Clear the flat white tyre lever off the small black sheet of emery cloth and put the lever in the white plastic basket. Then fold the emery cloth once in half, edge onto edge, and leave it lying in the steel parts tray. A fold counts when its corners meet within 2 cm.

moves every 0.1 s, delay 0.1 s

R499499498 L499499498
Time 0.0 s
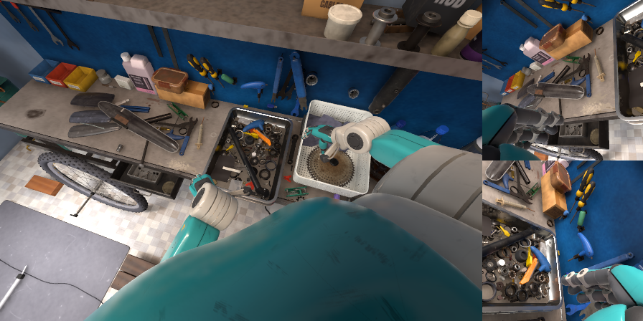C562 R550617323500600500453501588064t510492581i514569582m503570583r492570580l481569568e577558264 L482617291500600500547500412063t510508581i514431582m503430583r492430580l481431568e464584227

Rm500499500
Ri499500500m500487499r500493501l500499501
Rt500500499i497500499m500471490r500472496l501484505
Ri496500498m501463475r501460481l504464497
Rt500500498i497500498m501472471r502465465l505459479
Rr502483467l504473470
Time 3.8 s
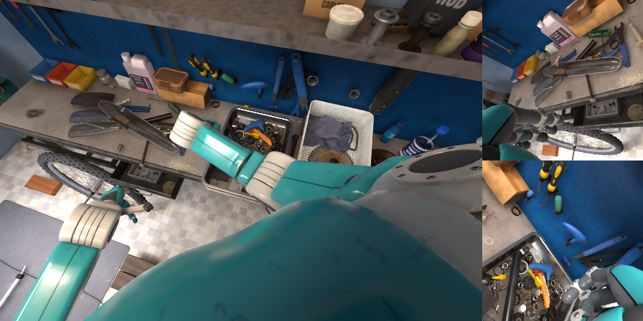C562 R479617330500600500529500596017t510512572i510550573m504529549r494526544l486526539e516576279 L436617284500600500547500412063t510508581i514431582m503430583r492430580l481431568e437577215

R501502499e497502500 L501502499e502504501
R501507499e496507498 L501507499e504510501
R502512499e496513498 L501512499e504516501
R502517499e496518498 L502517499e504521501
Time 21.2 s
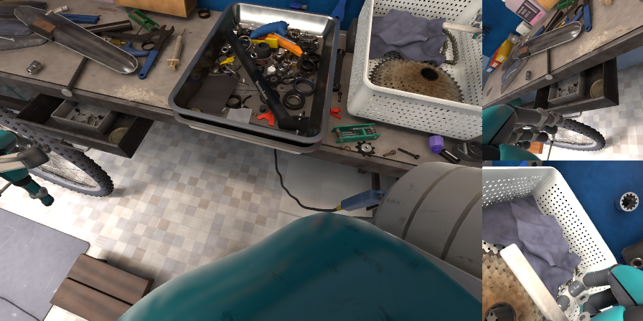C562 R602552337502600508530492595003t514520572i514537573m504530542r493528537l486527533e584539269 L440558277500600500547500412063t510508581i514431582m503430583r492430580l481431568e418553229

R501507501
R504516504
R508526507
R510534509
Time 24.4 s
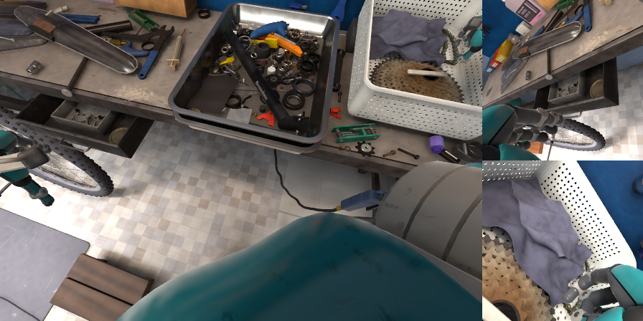C562 R607561342503600509529491595017t510513572i510550573m504529549r493526543l485526539e582537273 L440558277500600500547500412063t510508581i514431582m503430583r492430580l481431568e418553229

R470462495501500500500t500497500
R456476493502500499500t500497500i500503500e501509494
R449489491503500499500
R445497492503500500500t500497500i500503500
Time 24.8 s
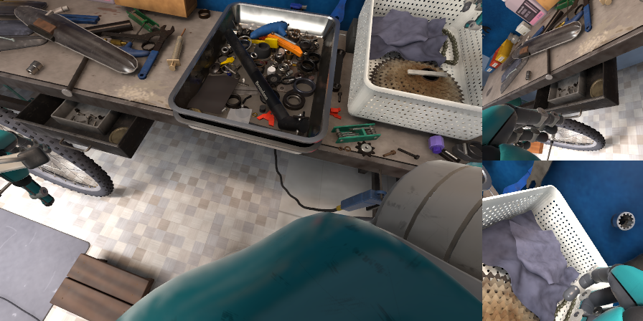C562 R593547341504599511530488595022t510509572i510553573m504529549r493526543l485526539e583537272 L440558277500600500547500412063t510508581i514431582m503430583r492430580l481431568e418553229

R444501492503500500500
R444501492503500500500t500497500i500502500
R444502492502500500500
R444502492502499500500t500498500i500502500
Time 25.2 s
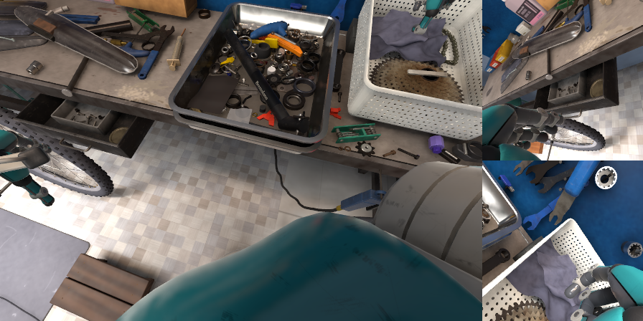C562 R570547339505599516530484594026t510506572i510555573m504529549r493526543l485526539e583538271 L440558277500600500547500412063t510508581i514431582m503430583r492430580l481431568e419553229

R445503492503499500500
R445505492503500499500t500498500i500502500
R445507492502500499500
R445508492502500500500
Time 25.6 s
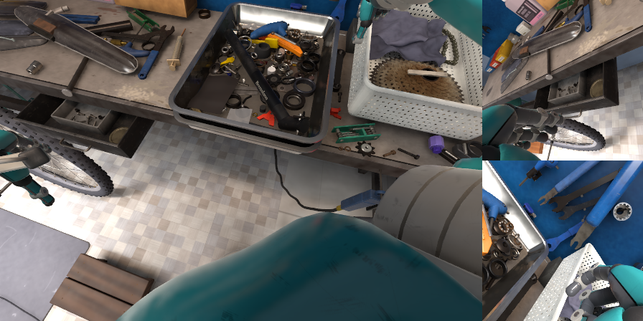C562 R546549336507598519529479593029t510505572i510557573m504529549r493526543l485526539e580532278 L440558277500600500547500412063t510508581i514431582m503430583r492430580l481431568e419553229

R446510492e470471531
R447513492501500500500e462473532
R449514493502500500500e456478530
R448516493
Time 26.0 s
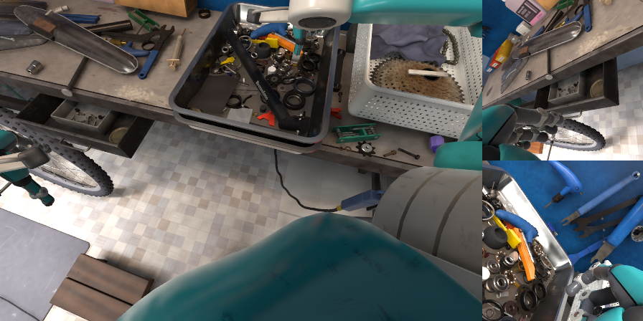C562 R523554334508597522529477593030t510504572i510558573m504529549r493526543l485526539e569520291 L440557277500600500547500412063t510508581i514431582m503430583r492430580l481431568e419553229

R448516494501500500500
R448517494502500500500
R449517493
R452518493501500500500e446508508
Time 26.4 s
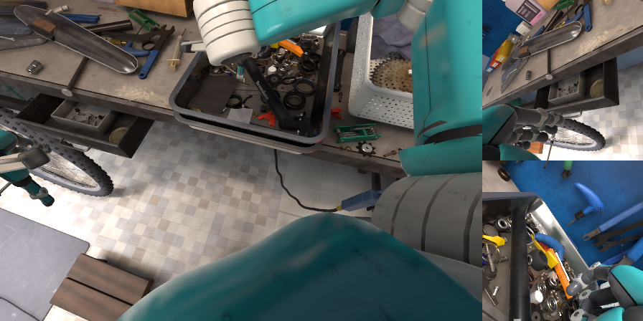C562 R501562332508597524529475592030t510504572i510558573m504529549r493526543l485526539e547517302 L440558277500600500547500412063t510508581i514431582m503430583r492430580l481431568e419553229

R462521494501500500500e455509503
R474524494
R487526495
R496525497
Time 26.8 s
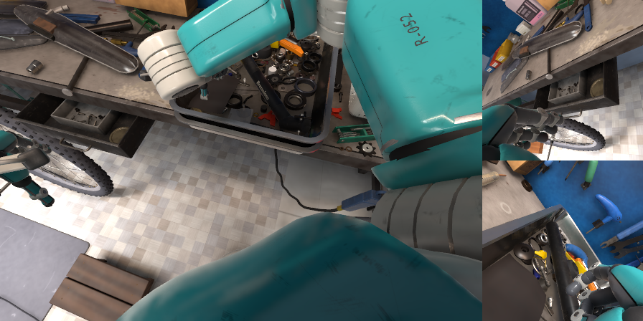C562 R486571330508597525529474592030t510504572i510558573m504529549r493526543l485526539e528521304 L440558277500600500547500412063t510508581i514431582m503430583r492430580l481431568e419553229

R500520498
R501514499
R501507499
hold
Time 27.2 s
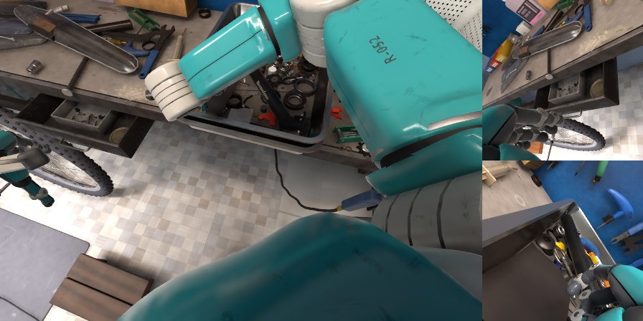C562 R486579330508597525529474592030t510504572i510558573m504529549r493526543l485526539e525526304 L440558277500600500547500412063t510508581i514431582m503430583r492430580l481431568e419553229

hold
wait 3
R503500500
hold
hold
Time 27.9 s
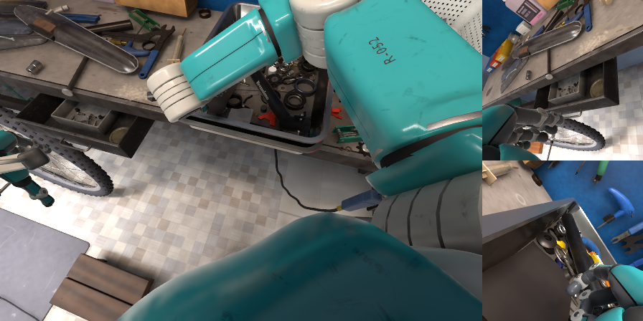C562 R486580330508597525529474592030t510504572i510558573m504529549r493526543l485526539e525527304 L440558277500600500547500412063t510508581i514431582m503430583r492430580l481431568e419553229

hold
R501500500t500497501i500503501
Ri500505502
R502501501t501494503i500506503
R502501501i500505503
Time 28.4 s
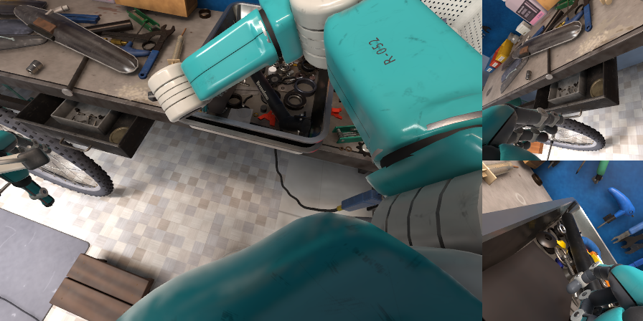C562 R486580331508597525529474592035t511501574i510562575m504529549r493526543l485526539e526527305 L440558277500600500547500412063t510508581i514431582m503430583r492430580l481431568e419553229

R502501501t500496503
R502502501t499498501
R502501501
hold
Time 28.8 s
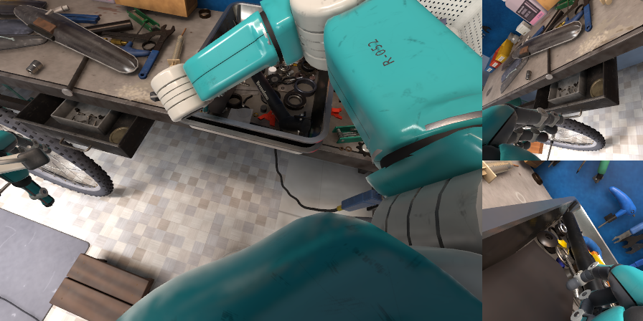C562 R487581331508597525529474592040t510497576i510565577m504529549r493526543l485526539e526527305 L440558277500600500547500412063t510508581i514431582m503430583r492430580l481431568e419553229

hold
hold
R499502499
R498505500501499501500
R498506500
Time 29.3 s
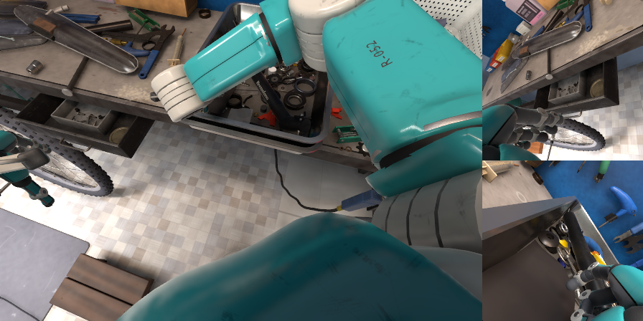C562 R486582332507597525529474592041t510497576i510565577m504529549r493526543l485526539e525528305 L440558277500600500547500412063t510508581i514431582m503430583r492430580l481431568e419553229

R499505499500500500500
R500505499
R501504500
hold
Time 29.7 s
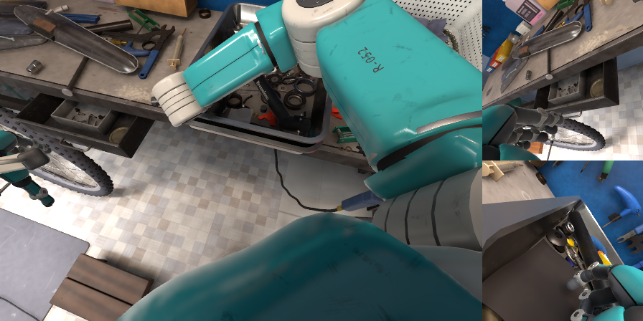C562 R485584332508597525529474592041t510497576i510565577m504529549r493526543l485526539e524530304 L440558277500600500547500412063t510508581i514431582m503430583r492430580l481431568e419553229

hold
hold
Rt500500501
hold
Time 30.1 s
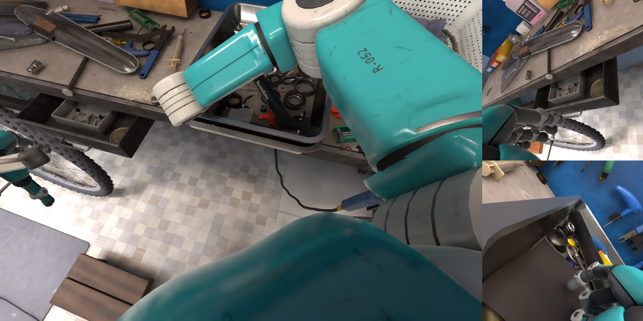C562 R485584332507597525529474592040t510497576i510565577m504529549r493526543l485526539e524530305 L440558277500600500547500412063t510508581i514431582m503430583r492430580l481431568e419553229

hold
hold
hold
hold
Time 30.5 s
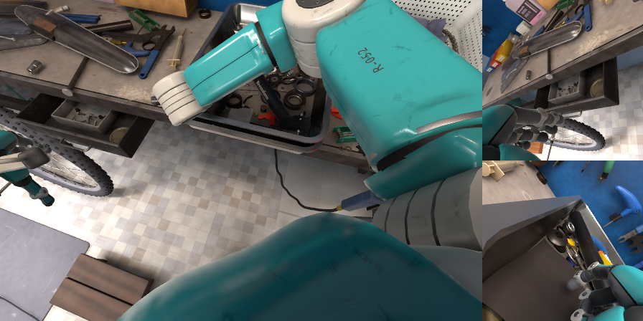C562 R485584332507597525529474592040t510497576i510565577m504529549r493526543l485526539e524530305 L440558277500600500547500412063t510508581i514431582m503430583r492430580l481431568e419553229

hold
hold
hold
hold
hold
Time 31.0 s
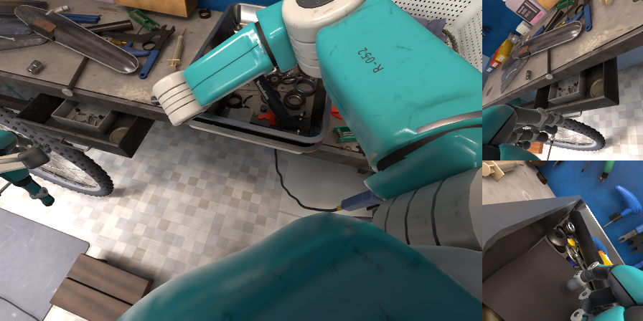C562 R485584332507597525529474592040t510497576i510565577m504529549r493526543l485526539e524530305 L440558277500600500547500412063t510508581i514431582m503430583r492430580l481431568e419553230

hold
hold
hold
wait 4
R502500500t500497502i500502501
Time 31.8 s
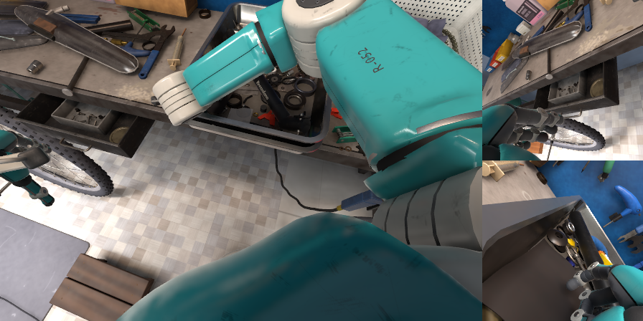C562 R485584332507597525529474592040t510497576i510565577m504529549r493526543l485526539e524530305 L440558277500600500547500412063t510508581i514431582m503430583r492430580l481431568e419553230

R502498501t500495503i500504503
R501497502500500500500t500495503
R501498503499500501500t500495502
R501499502
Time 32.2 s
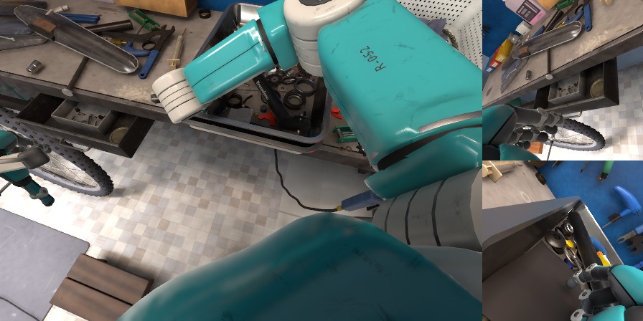C562 R485583333507597524529475592044t510495579i510569579m504529549r493526543l485526539e525529305 L440558277500600500547500412063t510508581i514431582m503430583r492430580l481431568e419553229

Rt501500499i500498499
R500500499t501504501i500495501
R500501499501500499500t501509501i500492501m500500498r500500499l501500499
R501501499t500511502i500491502r500500498l501500498
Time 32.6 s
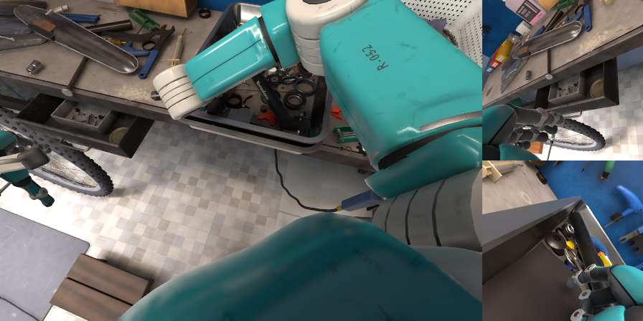C562 R485583333507597524529476593045t510493580i510567580m504529549r493526543l485526539e525529305 L440558277500600500547500412063t510508581i514431582m503430583r492430580l481431568e419553229

R501502499502500500500t501508501i500495501m500500498
R501503500502500500500t500508500i500496500m500500498r500500498
R502504500503500499500t501504501i500500499m500500498r500500498l500500498
R502504500503500499500t501506501i500498500m500500498
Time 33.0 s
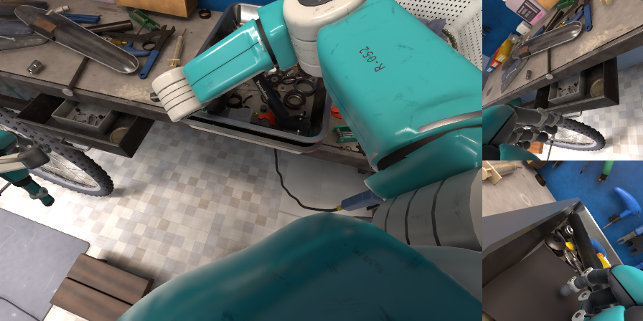C562 R485583333507597525529474592037t509498580i510559581m504529546r493526542l486526537e524530305 L440558277500600500547500412063t510508581i514431582m503430583r492430580l481431568e419553230

R503505500503500499500t501503500i500501500m500500498r500500498
R503506501503500499500t501505500i500499500m500500498l500501499
R504507501503500499500t500502500i500501500m500500498
R504507502t500503500i500499500r500501499
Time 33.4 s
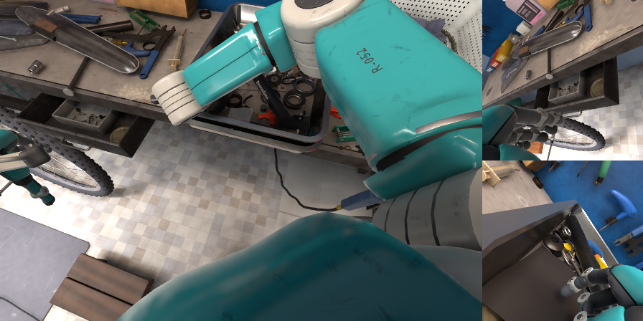C562 R485583333507596528528471591033t510501580i510559581m504529544r493526539l486526535e524530305 L440558277500600500547500412063t510508581i514431582m503430583r492430580l481431568e419553230

R504507504t500503500i500499500m500501499l500501499
R505507505i500498500m500501499r500501499
R505507506500501499500r500501499
Rt499499501m500500499
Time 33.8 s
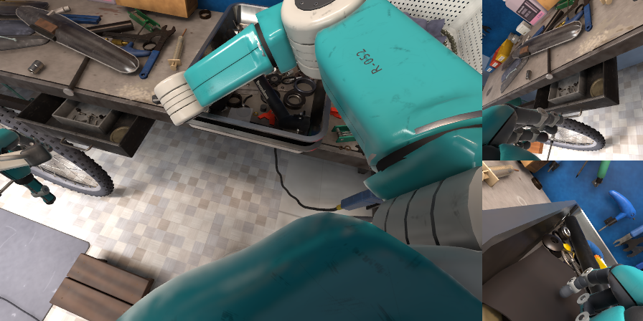C562 R486584334507596529528470591029t511505580i510557581m504530542r493527538l486527534e525530306 L440558278500600500547500412063t510508581i514431582m503430583r492430580l481431568e419553231

Rr500501499
R503505501501500499500t499497496i500502494m500499505r500499504l500499504
Rt501497490i500499492
Rt498496491i500501493
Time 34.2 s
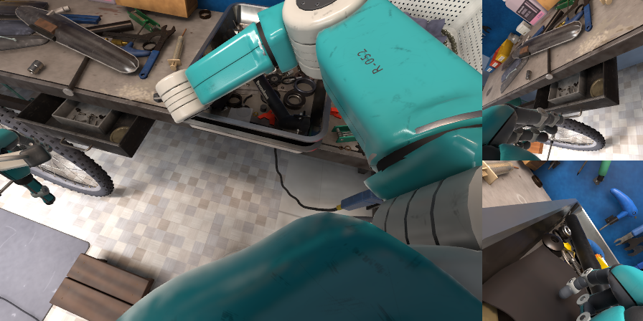C562 R486584335508596528529471591027t511507580i510557580m504529542r494527538l486527535e525530305 L440558278500600500547500412063t510508581i514431582m503430583r492430580l481431568e419553231

Rt499496493m500500504
Rt498498499r500500502l501499502
Rt499500500
hold
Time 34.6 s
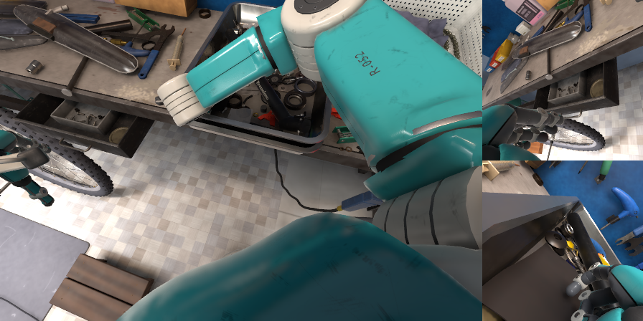C562 R486585334508596528528471591030t510504572i510557573m504529548r494526542l486526538e525531304 L440558277500600500547500412063t510508581i514431582m503430583r492430580l481431568e419553229

hold
R501499500498500501500
R502498501497500501500t500503500i500497499
R502497500498500501500i500496499m500500499l500500499e501496500
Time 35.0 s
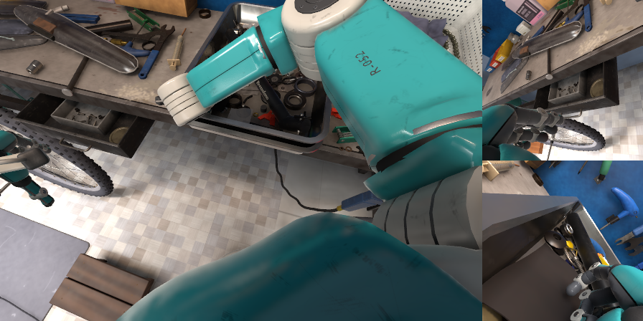C562 R486585335508596527529472592029t510504572i510558573m504529549r494526543l486526540e525531305 L440558277500600500547500412063t510508581i514431582m503430583r492430580l481431568e419553229

R501497499t500503500i500495500m499500500e499497500
R500497497t500504500m499500500e498499500
R500497497t500503500i500497500m500500499e497498499
R500497497t500503500i500496500m501500500l500500501e497497499
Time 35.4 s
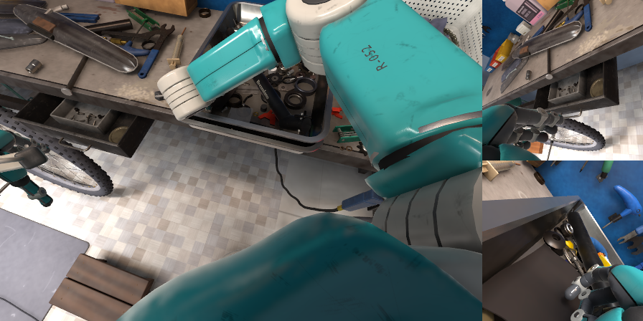C562 R487583334507596526529474592023t510508572i510553573m504529549r494526543l486526539e525529305 L440557277500600500547500412063t510508581i514431582m503430583r492430580l481431568e419553229

R501498496t501503500i501495500e499501500 L501500499
R501499496i501495500m500500501e499501500
R501498497t501508500i500495500e499501500
R500499497t500504500i500496500e499502500
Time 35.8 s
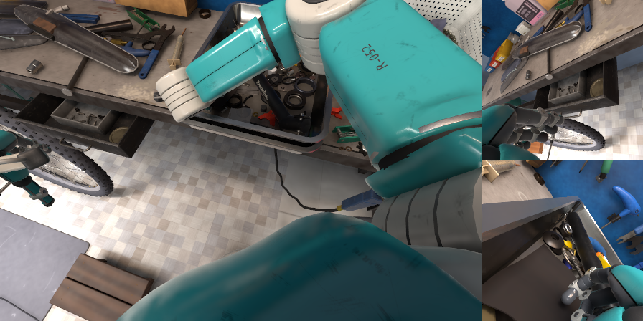C562 R486583333507596525529474592017t510511572i511548573m504529549r494526544l486526540e525529304 L440558277500600500547500412063t510508581i514431582m503430583r492430580l481431568e419553229

R500500497t500504500i500495500e499503500
R500500497t500502500e496500499
R501500496t501508500i501495500e496499499
R501501496t500504500i500498500e499503500
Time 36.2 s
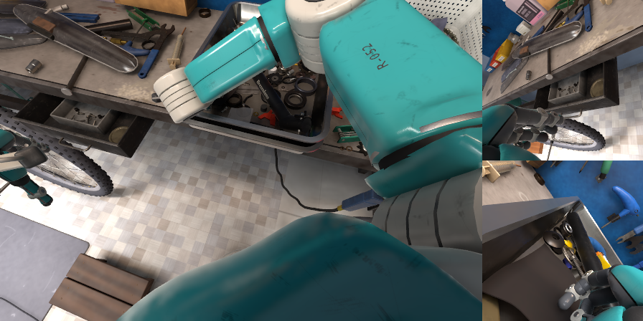C562 R486583332507596526529474592009t511516572i511543573m504529549r494526544l486526540e525529304 L440557277500600500547500412063t510508581i514431582m503430583r492430580l481431568e419553229

R501501497t501502499i501496499m500500499r500500499l500500499e499503500
Rt500503498i501493497m500500498r500500498l500500498
Rl501500498
Rt501504499i501495498m500500498r500500498
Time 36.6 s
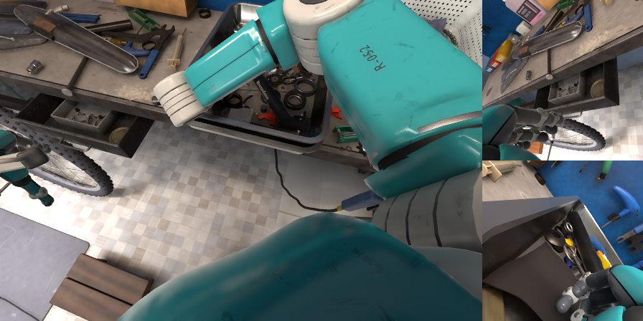C562 R486584332507596526529474592003t511521571i512538572m504529548r494526543l486526539e525529304 L440558277500600500547500412063t510508581i514431582m503430583r492430580l481431568e419553229

Rt501504499i501496499m500500498r500500498l501500498
Rm500500498
R501499499499500500500t500504499i500496499m500500498r500500498
R501496498497500501500m500500498r500500498l500500498
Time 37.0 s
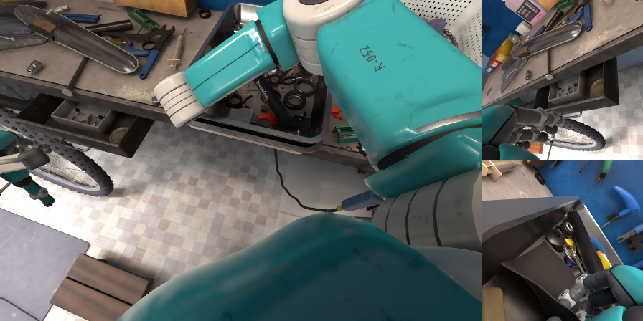C562 R486584332507596526529474592000t512524571i513534571m504529546r494526540l487526537e525529304 L440558277500600500547500412063t510508581i514431582m503430583r492430580l481431568e419553229

R501493497495500502500t500505499i500496499m500500498
R502490495492500502500t501505498m500500498
R502488495491500502500i501495498m500500498r500501499l500501499
R502489496492500503500t501506498
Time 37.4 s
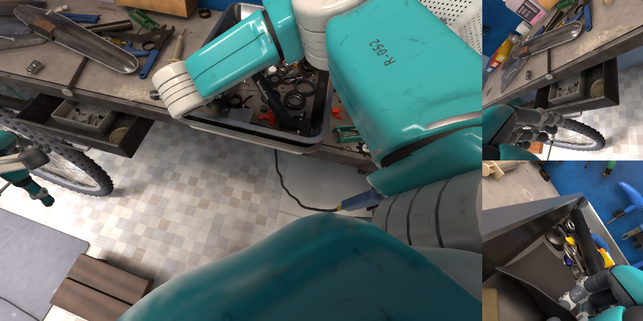C562 R486581330505599516529483594000t511524572i513533572m504529543r494526539l486526535e528526305 L440558277500600500547500412063t510508581i514431582m503430583r492430580l481431568e419553229

R502492497494500502500m500501499
R501496498496499501500t501506497
Rt501507497i501494497r499501499
R501499499500500500500
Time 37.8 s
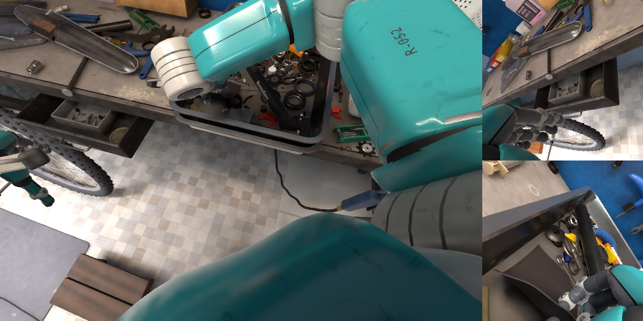C562 R486578329502600509529491595000t511524572i513533572m504529542r494527538l486527534e530525305 L440558277500600500547500412063t510508581i514431582m503430583r492430580l481431568e419553229

hold
Rl500501500
hold
hold
hold
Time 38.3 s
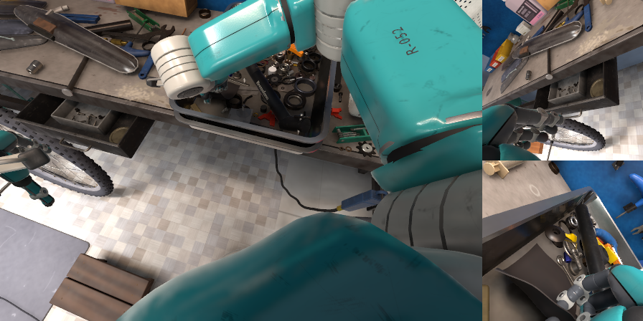C562 R486578329502600509529491595000t512524572i513533572m504530542r493528537l486528534e530525305 L440558277500600500547500412063t510508581i514431582m503430583r492430580l481431568e419553229

hold
hold
hold
hold
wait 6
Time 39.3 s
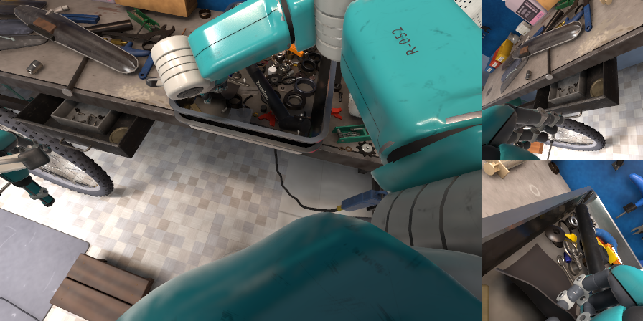C562 R486578329502600509529491595000t512524572i513533572m504530542r493528537l486528534e530525305 L440558277500600500547500412063t510508581i514431582m503430583r492430580l481431568e419553229

hold
hold
hold
hold
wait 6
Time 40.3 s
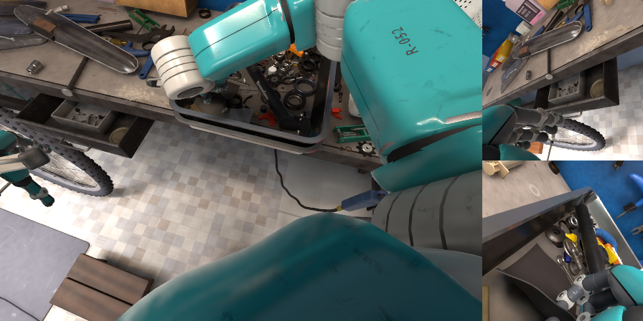C562 R486578329502600509529491595000t512524572i513533572m504530542r493528537l486528534e530525305 L440558277500600500547500412063t510508581i514431582m503430583r492430580l481431568e419553229

hold
hold
hold
hold
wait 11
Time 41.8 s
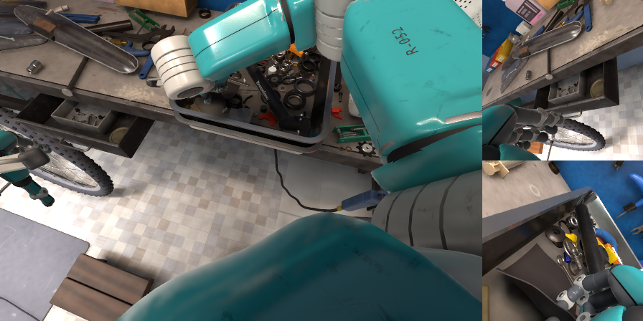C562 R486578329502600509529491595000t512524572i513533572m504530542r493528537l486528534e530525305 L440558277500600500547500412063t510508581i514431582m503430583r492430580l481431568e419553229

hold
hold
R502499501497500501500
R503498504494500502500
R503497508490500503500
